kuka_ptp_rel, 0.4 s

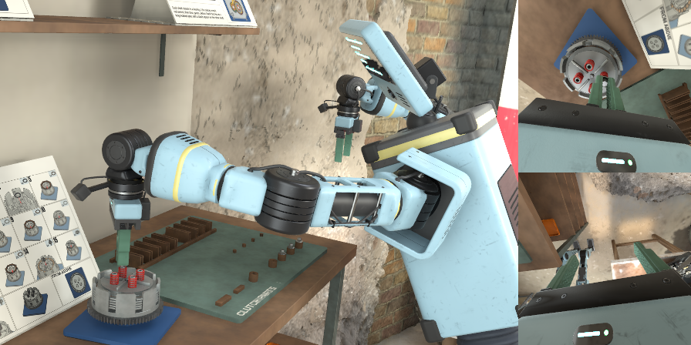R joints 141 70 -92 115 -73 105 -140, 417 -359 192, 0 0 -100, 11 -99 0, 100. L joints 134 70 -100 68 -87 97 41, 504 597 127, 1 0 -100, 69 -72 0, 9. Torso joints 404. Base. Camera -226 1566 602, 42 -88 -24, -89 -45 9

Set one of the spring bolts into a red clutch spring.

L: PTP_REL {A1 -0.18, A2 -0.01, A3 0.23, A4 -0.16, A5 -0.01, A6 -0.04, A7 -2.91}
L: GRIP(0.4)
